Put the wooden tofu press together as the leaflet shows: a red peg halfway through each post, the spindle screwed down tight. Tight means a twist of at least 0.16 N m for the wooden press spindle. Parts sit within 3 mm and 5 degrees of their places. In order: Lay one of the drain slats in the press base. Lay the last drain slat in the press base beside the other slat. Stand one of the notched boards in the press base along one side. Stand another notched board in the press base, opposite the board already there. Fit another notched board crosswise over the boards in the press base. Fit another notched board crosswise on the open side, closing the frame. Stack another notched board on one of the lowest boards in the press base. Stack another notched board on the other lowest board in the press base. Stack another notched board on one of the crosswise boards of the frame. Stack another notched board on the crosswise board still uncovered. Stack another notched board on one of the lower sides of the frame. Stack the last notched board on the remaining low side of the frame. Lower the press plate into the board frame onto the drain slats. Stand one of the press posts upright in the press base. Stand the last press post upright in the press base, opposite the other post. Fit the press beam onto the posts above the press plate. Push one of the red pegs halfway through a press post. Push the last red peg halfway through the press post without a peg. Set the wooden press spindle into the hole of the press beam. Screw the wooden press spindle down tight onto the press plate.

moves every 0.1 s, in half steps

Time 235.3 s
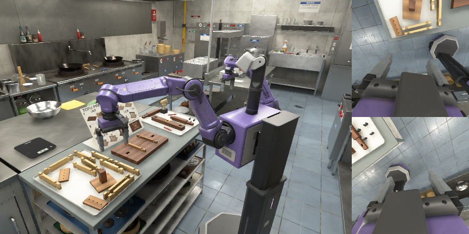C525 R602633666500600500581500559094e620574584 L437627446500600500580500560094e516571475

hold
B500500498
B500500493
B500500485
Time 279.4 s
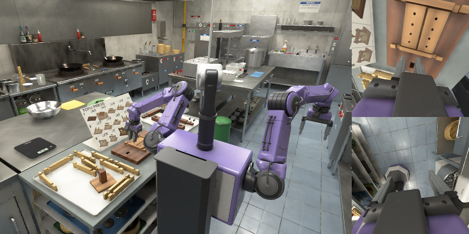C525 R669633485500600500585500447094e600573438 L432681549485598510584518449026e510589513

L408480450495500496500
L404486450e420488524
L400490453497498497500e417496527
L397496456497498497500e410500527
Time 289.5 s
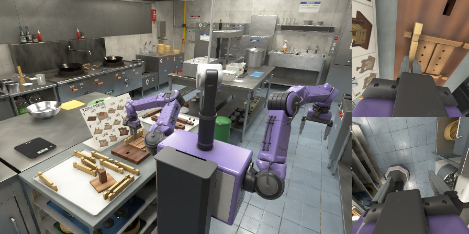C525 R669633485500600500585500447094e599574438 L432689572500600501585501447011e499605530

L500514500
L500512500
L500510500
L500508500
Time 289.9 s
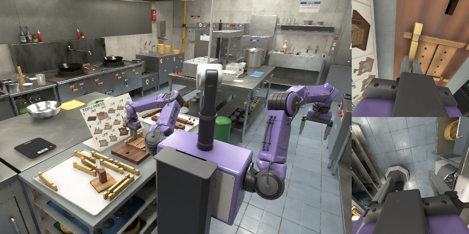C525 R669633485500600500585500447094e599574438 L432691572500600501585501447011e499606530

hold
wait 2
L500502500
L500504500
hold
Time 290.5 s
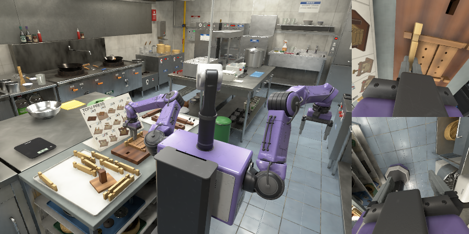C525 R669633485500600500585500447094e599574438 L432691572500600501585501447011e499606530

hold
L500502500502500501514
L500502500502500501513
hold
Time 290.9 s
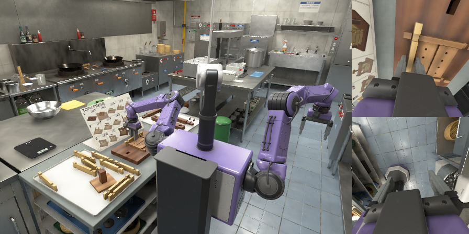C525 R669633485500600500585500447094e599574438 L432692572499600501585501447024e499607530

hold
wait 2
L500496500
L500492500e502502501
L500484500e503498499
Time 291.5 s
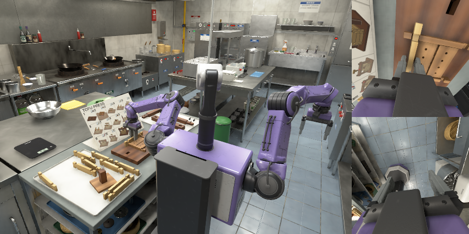C525 R669633485500600500585500447094e599573438 L432691572499600501585501447024e499607530

L501476498e503494497
L496466494500498500500e501486494
L489462489500494500505
L480466476500490500500
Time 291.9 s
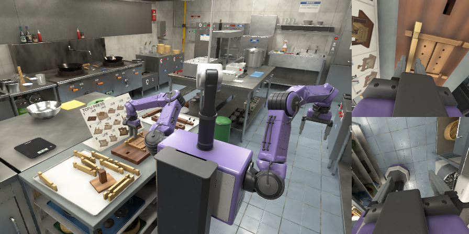C525 R669633485500600500585500447094e599573438 L431686571499600501585501448029e500605529

L467472464500484500497
L451482446498478499500e478486499
L441490435501472498500e471490503
L430496424500468500500e465494507
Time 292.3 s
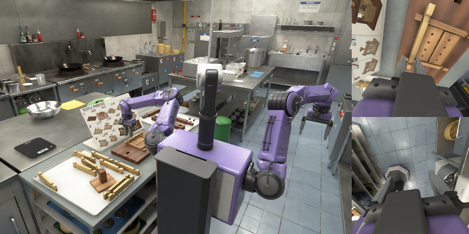C525 R670633485500600500585500447094e599573438 L424682563499600501591501458026e496602529

L426500418500466500500e457496508
L422500417500466500500e450498509
L421500414500464500500e444498509
L420498413500464500500e439498506
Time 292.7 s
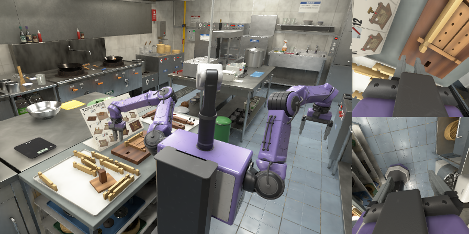C525 R669633485500600500585500447094e600573438 L410682548500600501598501478026e488601530

L420498413500464500500e435500505
L420500413498464499500e431504503
L419500411497464501500e426506501
L419502411499464502500e423506497
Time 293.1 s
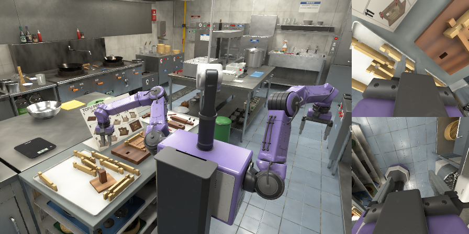C525 R669633485500600500585500447094e600573438 L396682533500600501600500501026e476601530

L418502413499464502500e420508494
L420502413500464500500e417510491
L419500415500464500500e415514485
L418500417500464500500e415516481
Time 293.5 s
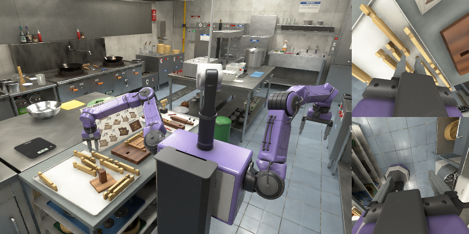C525 R669633485500600500585500447094e600573438 L381682518500600501597500523026e461603529

L419502420499464502500e416518477
L420504418499464502500e416520473
L418504417499462502500e415524466
L418504413500462500500e413528460
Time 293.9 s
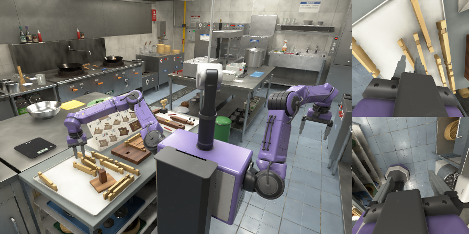C525 R669633485500600500585500447094e600573438 L369683505500600500591500541026e445606524

L418504413500464500500e413534454
L418504413501464503500e417538449
L419504415501464503500e421544447
L421502416501464503500
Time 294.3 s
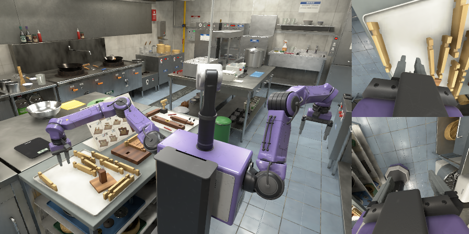C525 R669633485499600500585500447094e600574438 L352684487500600501578500563026e430613515

L425504420499466502500
L436514431499470502500e440570448
L447518447499476502500e452578455
L460520461499482502500
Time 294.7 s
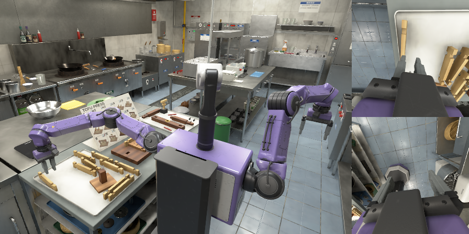C525 R669633485500600500585500447094e600573438 L341685475500600500564500576026e419624505

L473518476
L486516487502494501500
L493512495
L496508498
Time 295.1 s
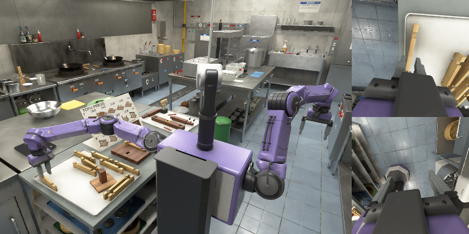C525 R669633485500600500585500447094e600573438 L337689471500600500560500580026e416630501

hold
hold
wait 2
L500500500
L502504501
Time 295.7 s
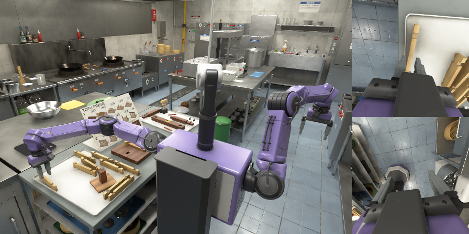C525 R669633485500600500585500447094e599573438 L337689471500600501560500580026e416631501

L502510501
L500514500
L500520500
L501524498
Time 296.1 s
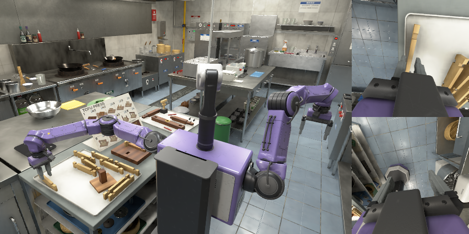C525 R669633485500600500585500447094e599573438 L337691471500600501560500580026e416631501

L503528499
L501528498
L500526500
L500522500
